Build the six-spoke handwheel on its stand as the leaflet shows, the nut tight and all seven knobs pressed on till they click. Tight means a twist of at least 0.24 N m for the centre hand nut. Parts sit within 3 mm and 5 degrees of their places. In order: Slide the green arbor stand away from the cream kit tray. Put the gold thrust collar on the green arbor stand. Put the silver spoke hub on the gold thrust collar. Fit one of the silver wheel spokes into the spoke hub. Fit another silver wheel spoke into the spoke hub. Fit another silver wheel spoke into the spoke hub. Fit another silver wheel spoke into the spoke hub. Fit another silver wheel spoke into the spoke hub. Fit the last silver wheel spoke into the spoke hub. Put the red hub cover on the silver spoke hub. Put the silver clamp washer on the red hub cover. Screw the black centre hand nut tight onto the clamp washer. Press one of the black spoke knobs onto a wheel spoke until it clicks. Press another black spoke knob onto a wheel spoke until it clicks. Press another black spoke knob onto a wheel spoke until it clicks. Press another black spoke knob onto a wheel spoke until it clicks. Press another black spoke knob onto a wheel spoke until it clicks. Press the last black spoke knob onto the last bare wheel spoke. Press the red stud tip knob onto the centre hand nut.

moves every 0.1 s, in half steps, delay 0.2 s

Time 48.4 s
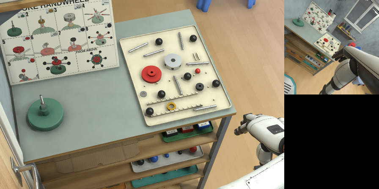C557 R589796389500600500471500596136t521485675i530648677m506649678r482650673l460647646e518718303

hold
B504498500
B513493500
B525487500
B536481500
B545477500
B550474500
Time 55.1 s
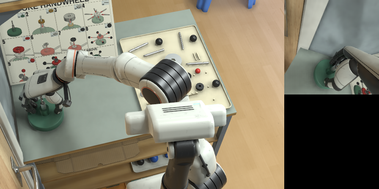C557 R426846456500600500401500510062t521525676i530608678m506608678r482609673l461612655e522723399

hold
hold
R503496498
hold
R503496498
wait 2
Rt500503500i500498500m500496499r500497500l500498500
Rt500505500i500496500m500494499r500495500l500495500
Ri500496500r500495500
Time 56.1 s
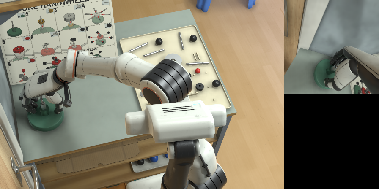C557 R426845456500600500401500510062t521525676i530608678m506608678r482609673l461612655e522723399

Rt500504500i500496500m500496500r500495500l500495500
Rt500504500i500496500m500496500r500495500l500495500
Ri500496500m500496500r500495500l500495500
Rt500504500i500496500m500496500r500495500l500495500
Rt500504500i500496500m500496500r500495500l500495500
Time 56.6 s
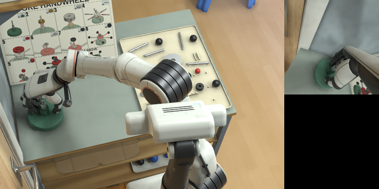C557 R426845456500600500401500510047t522532677i530601678m506600677r482601673l461604655e522723399

Rt500504500i500496500m500496500r500495500l500495500
Rt500504500i500496500m500496500r500495500l500495500
Rt500504500i500496500m500496500r500495500l500495500
Rt500504500i500496500m500496500r500495500l500494500
Rt499505500i500496500m500496500r500495500l501494500
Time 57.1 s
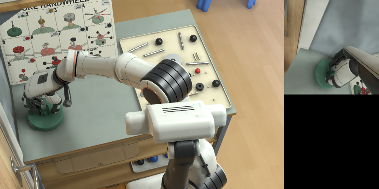C557 R426845456500600500401500510035t522538677i529595678m506594677r482592673l460595655e522723399

Rt499505500i500501500m500496500r500495500l501494500
Rt500505500m500501500r500495500l500494500
Rt500505500r500495500l500495500
Rt500504499i500497500m500498500r500501500l500502500
Rt501511496i500492498m500494498l500504500
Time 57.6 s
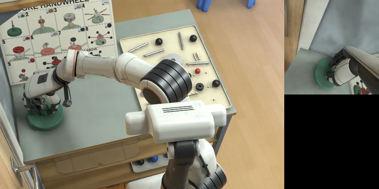C557 R426845456500600500401500510027t521544677i530594678m506591678r482584673l461586655e522723399

Rt502519494i500488497m500492498
Rt502521493i500488497m500492497
Rt502521493
Rt502521493i499488497
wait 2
R513492499t502519494i499489497
R531490501
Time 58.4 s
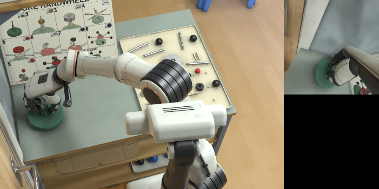C557 R426846456500600500401500510023t521546676i530592678m505589678r482586673l461589655e522723399

R550490503t501518494i499486496m501491497
R569492503t501517494i499479494m501486495
R583494507t502520492i499478494m501486495
R587494509t502522492i499477494m501486495r500499500
R584494509
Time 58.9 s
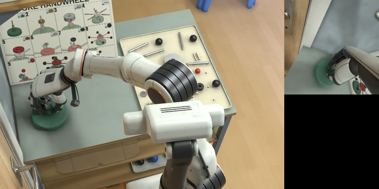C557 R434845456499600500401499510022t523553674i531598679m505595680r482586673l461589655e527721397

R585494506t501520492
R585494506t500519492i497476493m501485495
R586496508
R581498508
R574500508
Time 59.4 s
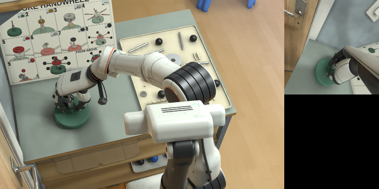C557 R454845458499600500401499510021t524555674i532599680m505595680r482585673l461589655e536717393

R561502506
R549504504
R532506502
hold
R513504499
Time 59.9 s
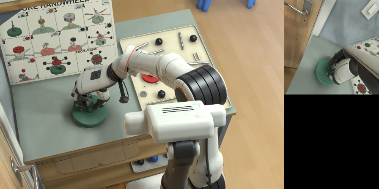C557 R469845459498600500401498510020t524557673i531601680m504596680r482585673l461589655e541716390

hold
Rt500514495i498481496m501489496
Rt500505498i499494499m501496499
R512504500t500499500i500501500m500501500r500501500
Rt500498500r500502500l500502500
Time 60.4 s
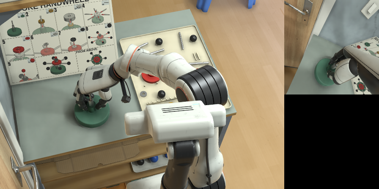C557 R470845460499600500401499510021t524556673i531601680m504596680r482585673l461589655e542716390

Rt500497500i500500499m500500499r500503500l500503500
Rt500497500i499500499m500500499r500503500l500503500
Rt499491501i499501499m501502499r500507500l500507500
Rt498482503i498504499m502506499r500512500l501513500
Rt498476503i498509499m502511498r500513500l501516500
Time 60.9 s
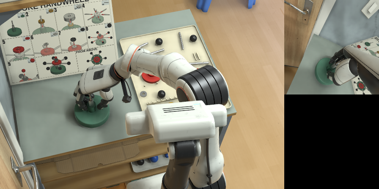C557 R471845460499600500401499510029t524553673i532606679m504600680r482589673l461592655e542716390

Rt499481502i498508499m502511498r500514500l500513500
Ri499503499m500504499
Rt500496500i500497500m500498500
Rt500498500i501494500
R502496499i501495500r500501500
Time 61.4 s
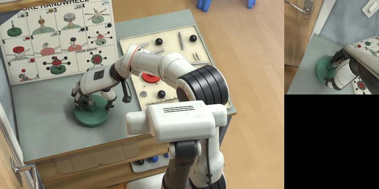C557 R471845460500600500401500511065t522526677i529614678m506611678r482608673l461611655e542716390

Ri500497500
hold
R502490499i500498500
R502458499i500498500
R502422499
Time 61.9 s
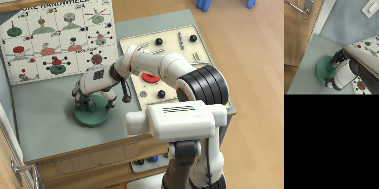C557 R471845460500600500401500511062t522525677i530609678m506609678r482609673l461611655e542716390

R502408499
R502412499
R502430499
R502450499i500501500
R502464499
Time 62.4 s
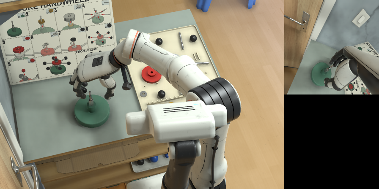C557 R471825460500600501401500511062t522525677i530608678m506609678r482609673l461611655e547714380

R500474500
R500484500
hold
hold
hold
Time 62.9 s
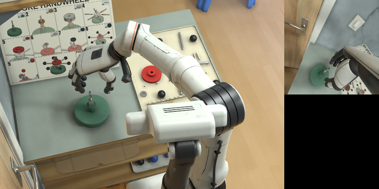C557 R471817460500600500401500511062t522525677i530608678m506609678r482609673l461611655e548713377

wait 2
Rt500495501i499506502m500493498r500498499
Rt500483502i497519502m500472482r501480491l501491499
Rt500474501i494528500m501461459r502454465l505467487
Rt500471499i493526498m503465441r503453439l509446459
Rt500476497i495518497m502484452r502475437l507459438
Ri498510497r501495463l502484451
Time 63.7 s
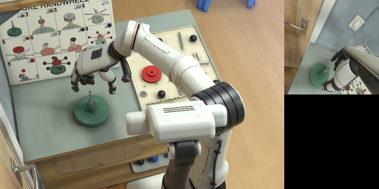C557 R471817460500600500401500511078t522503679i525634680m507571644r484570647l465584647e548713377

Rm500500491l501500475
Rm500500497r500500497
R507496500t500502501i499498501r500501498l501500496
R532474502507496500500t500508501i499493500
R562456503512492500500t500511501i500489500
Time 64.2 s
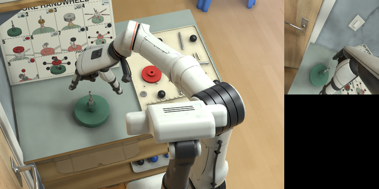C557 R471817460500600500401500510097t521484675i522644678m508562606r486556595l470555587e548713377

R594482503510486497500t500513501i500489500
R615524507507480491500i500488500
R620550511501476490500i500488500
R618562512495474491500t500503498i500489500
R614570512492472495500t500509499i500488498
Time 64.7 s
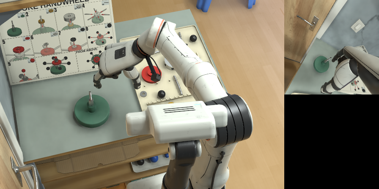C557 R493816462501600509400502498072t522501678i521626678m509562606r486557594l470555585e552713370

R611574511490472499500t500510500i500488492
R608576511490478503500t500512500i501488484
R609576512488484507500t500512500i502489482
R599568511489490509500t500510496i501497491
R582560510491496508500t500509492i501497495
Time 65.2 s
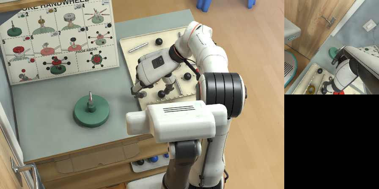C557 R523835465497600504403498474048t522514677i522604665m509562606r486557594l470555585e551715387

R556548504t500510484
R532538502497500499500t501510482
R515532498t500506494i500498499r500500499
R505526497t500506501i501492497m500500496r500500496l500501497
R501514497t501501497i499500500m500499500r500500499l501500500
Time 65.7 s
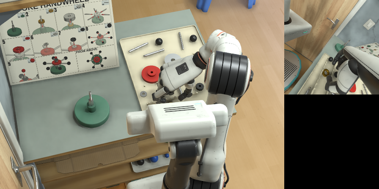C557 R539849467490600497405490472028t523532658i524599656m509562606r486557594l470555585e558720406

Rt500501497i500499500m500499500l501500500
Rt500499495i499504501m500500502r500500502l500500502
Rt500499498l500500501
hold
hold
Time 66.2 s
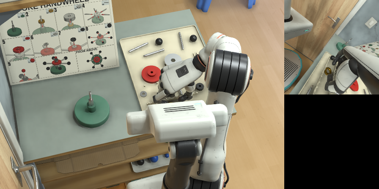C557 R539852467491600498404491472024t523534656i524598656m509561605r486557594l470556585e559721408

R499500498
hold
R499500498
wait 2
R499516498
R499534498
R501532497
R502518499
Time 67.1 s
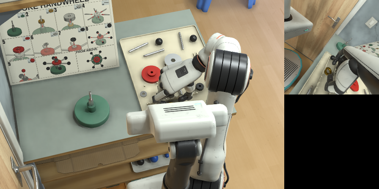C557 R539853467491600498404491472026t523534655i524599656m509562605r486557594l470556585e559722409

R499508498
R499502498
hold
hold
Rt501507500i500496500
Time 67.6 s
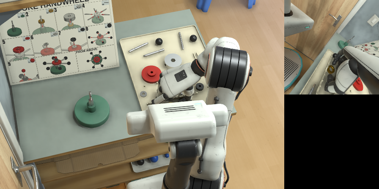C557 R539858467492600498404491472026t523533654i524599656m509562605r486557594l470556585e560723412

hold
Ri500496500
Ri500496500
Ri500496500
Rt500502500i500495500
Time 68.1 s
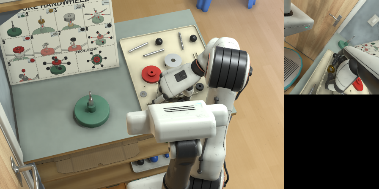C557 R539858467492600498404491472018t524539654i524595656m509562605r486557594l470556585e560723412

Ri501495500
Rt500499500i500499500
Rt500501500i500498499m500500498r500500498l500500498
Rt500502499i500497498m500500495r500500496l501500496
Rt501504499i501496498r500500496
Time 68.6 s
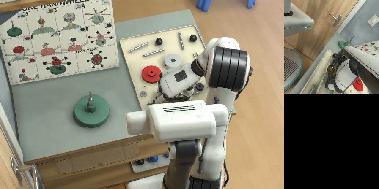C557 R539858467492600498404491472015t524540654i525592657m509562605r486557594l470556585e560723412

Rm500500495r500500496l501501496
Rm500500496r500500496l501501496
Ri500497499m500500496r500501496
Rm500500496r500501496l500501497
R502494499m500500496r500501496l500501497
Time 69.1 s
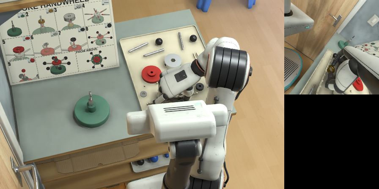C557 R539858467492600498404491472014t524541654i525591656m509562598r486557588l470557579e560723412

R502484499
R500472500m500501498r499502498l500501498
R502460499t500503500i500497500
R502464499m500501499r500502499
R501482497
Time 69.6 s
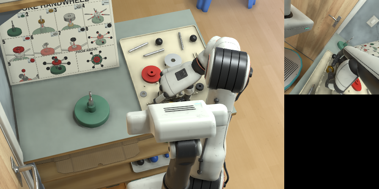C557 R539855467491600498404491472013t525542654i525590655m509562593r486558583l469558575e559722410

Rt500504499i500496499
Rt500503499i500497499m500500501r500500501l501500501
Ri500498499m500500503r500500502l501499502
R482484497501500497500r500499503l501499503
R450456494502498496500m500499503
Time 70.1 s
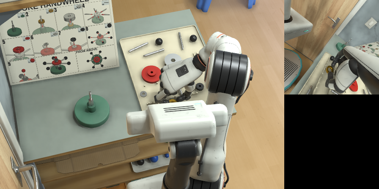C557 R539851467491600498404491472012t524542655i525589657m509563592r486560582l469559574e559721407

R419436492506500494500
R397432491508506493500
R389436489506512494500
R383436487504516500500
R386438488502518503500i500497499
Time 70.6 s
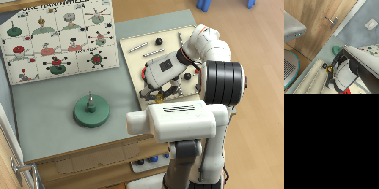C557 R523839466497600501404497473012t524543655i525589657m509562596r486559585l470558577e552716395

R389440489501520506500i501496499
R387444490501520509500t501504499m500501499r499500499l500500499
R386448491497518511500m500501497r499501498l500500498
R390458495495514512500i500495498r500501497l500501498
R404474498495508512500m500500498r500501498
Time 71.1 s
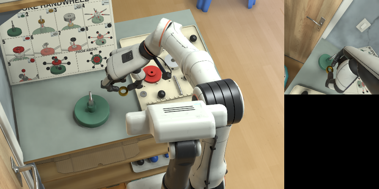C557 R492823463498600503401498490012t524542655i525589657m509562596r486559585l470558577e549714380

R430494499496504509500m500500498
R456512500
R478522499
R495526499
R502520499
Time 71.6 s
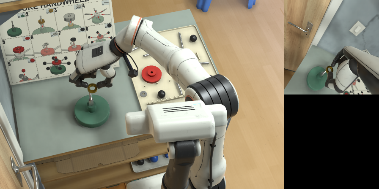C557 R468818461493600499400493497012t525542655i525589657m509563592r486560582l469558575e546714383

Rt500504498i501496498l501500499
Ri501497498m500500501l501500500
Rt500503499i501497499m500500503r500500501l501499501
Rr500499502l501499502
Rt500503499i500497499m500499503r500499502l500499502
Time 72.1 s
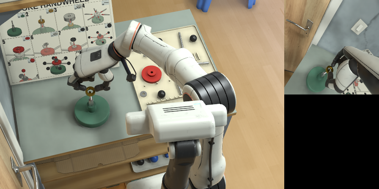C557 R467822461491600499400491497012t525542655i525589657m509563592r486560582l469559574e545715385

Rr500499502
hold
hold
R498504501
R495512503
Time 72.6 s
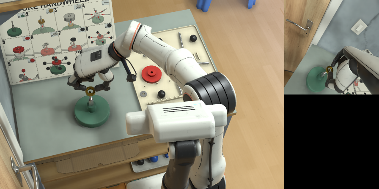C557 R467822461491600500400491497012t524542655i525589657m509562596r486558585l469557577e545715385

R497530502
R500546500
R501546497
R502534499
R502518499l501500501
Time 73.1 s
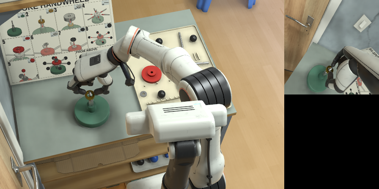C557 R466830462492600499400492497012t524542655i525589657m509562596r486558585l469557577e543715389

hold
hold
Rm500500501
R503500498
R503506498
R502514499
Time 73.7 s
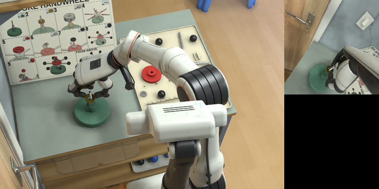C557 R466834462491600500400491497012t524542655i525589657m509562596r486558586l470557578e542716391

R502526499
R502534499
R502532499
R502524499
R502512499
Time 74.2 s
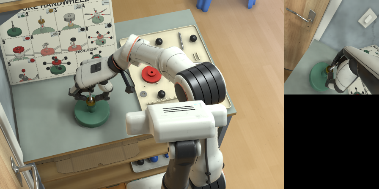C557 R466840462491600499400491497012t524542655i525589657m509562596r486558586l470557578e540717394

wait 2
Rt500501499i500499499
R502502499t500499500i500499500
Ri500501500
Rt500498500i500502500
Rt500497500i500503500
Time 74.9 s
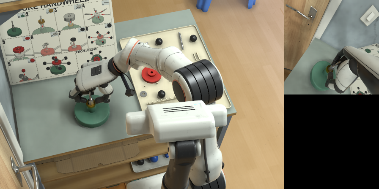C557 R466843462491600499400491497012t524542654i525589657m509562596r486558586l470557578e540718396

Rt500497500i500503500
Rt499492501i498509500m500500503r500500503l500500502
Rm500500506l501498504
Rt500496500i499506500m500500507r500500503l500499505
Rr500500503l501499503
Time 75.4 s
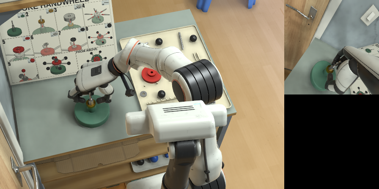C557 R466843462491600499400491497023t523535655i524597657m509562598r486558587l469557579e539718396

Rm500500503r500500503l500500503
Rr500500503
Rr500499502
Rr500499502
hold
R502498499
R501488506
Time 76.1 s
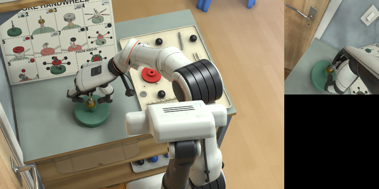C557 R466843462491600500400491497027t524533655i523600657m509562605r486557593l469556584e539718396

R502470520
R504464526
R503472521
R501480518
R501482513
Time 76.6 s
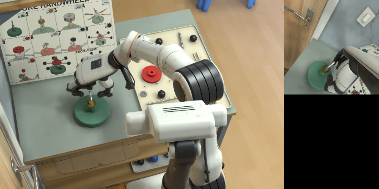C557 R466838466491600500400491497027t524533655i523600657m509562605r486557594l469556584e540717396

R502486511
hold
R500498500
hold
hold
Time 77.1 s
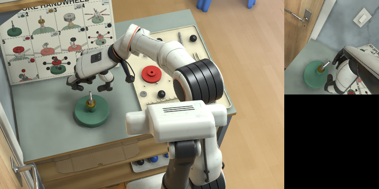C557 R466835469491600499400491497027t524533655i523600657m509562605r486557594l469556584e540718397

Rt500499501i500502502m500500501
Rt500492511i500512513m499501516
Rt501477521i503529521m498516546
Rt502462519i504539516m499558565
Rt500462508i507531505m501575551
Rt497477499i507513499m502558520
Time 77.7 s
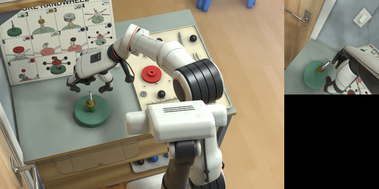C557 R466835469491600499400491497047t524522668i523617673m508564629r486557594l469556584e540718397

Ri506505499m502531502
Rm501515499
hold
R508496502500502500500t499507501i500497501m500496500
R533484517502510499500t499513501i500492500m500488500
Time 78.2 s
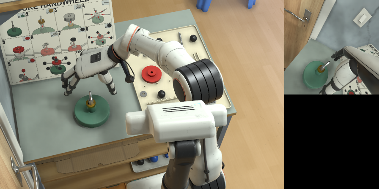C557 R466835469491600499400491497136t522485675i533648677m509646678r486557594l469556584e540718397

R563474537502520499500t500515501i500488500m500488500
R589478552501532497500t500512500i500490499m500488500
R603492560499540494500t500512500i500490500m500488500
R605500564499544494500t500512500i500488500m500488500
R606502565500548493500t500505500i500487500m500490500
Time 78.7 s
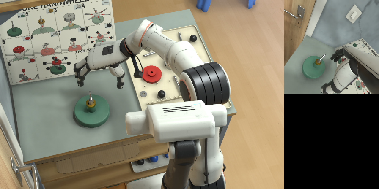C557 R478831477492600501401492512111t522502677i533634678m509634678r486557594l469556584e544716393

R606504563500548493500t500504500i500495500m500495500
R606506563499548494500t500499500m500499500
R605510564499546494500t500507500i500498500m500497500r500500498l501500499
R607510564499544494500t500501500m500498500r499500500l501500500
R607512564501542495500t500504500m500497500
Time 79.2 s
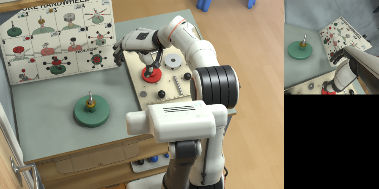C557 R507832495497600501416497554088t522512677i533621678m509621678r486557594l469556584e549716393

R604516562501540495500t500499500m500501500r500500501
R592520555500534496500m500501500
R577520545501526497500m500501500
R555524530502514496500
R531526517502506496500
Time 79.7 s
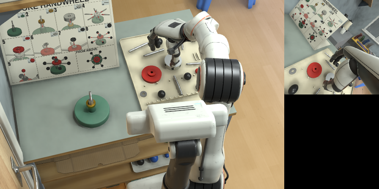C557 R535836512499600499442500581083t522515677i533619678m509619678r486557594l470556584e553718401

R514526508
R504522500
R501514497
hold
hold
